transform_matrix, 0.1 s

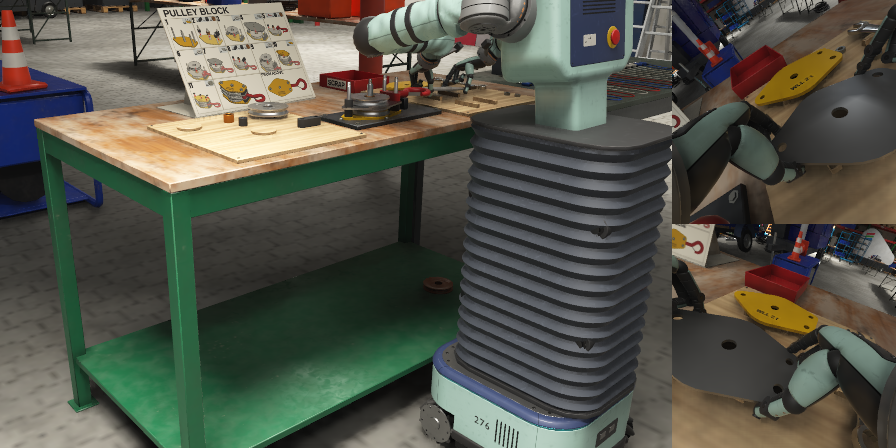R 498 -220 878, 1 50 -87, 100 -1 0, 49, tips 12 -1 104, 12 85 105, 5 37 53. L 501 -81 878, 0 -30 -95, -100 1 0, 19, tips 12 -18 104, 13 -62 105, 5 -37 59. Base. Camera -866 1477 1248, 70 -62 -35, -66 -75 1
right matrix: 0.007 1.000 0.005 0.498 0.868 -0.009 0.497 -0.220 0.497 0.001 -0.868 0.878; gripper: 0.049; thumb: 0.012 -0.001 0.104; index: 0.012 0.085 0.105; middle: 0.005 0.037 0.053
left matrix: -0.008 -1.000 -0.003 0.501 -0.955 0.008 -0.297 -0.081 0.297 0.001 -0.955 0.878; gripper: 0.019; thumb: 0.012 -0.018 0.104; index: 0.013 -0.062 0.105; middle: 0.005 -0.037 0.059
base: 0.000 0.000 0.000

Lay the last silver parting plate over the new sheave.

right matrix: 0.005 1.000 0.006 0.499 0.867 -0.008 0.498 -0.219 0.498 0.003 -0.867 0.887; gripper: 0.035; thumb: 0.014 0.023 0.104; index: 0.013 0.062 0.108; middle: 0.005 0.037 0.054
left matrix: -0.008 -1.000 -0.002 0.501 -0.954 0.008 -0.298 -0.082 0.298 0.000 -0.955 0.887; gripper: 0.018; thumb: 0.013 -0.018 0.104; index: 0.013 -0.060 0.105; middle: 0.005 -0.037 0.060
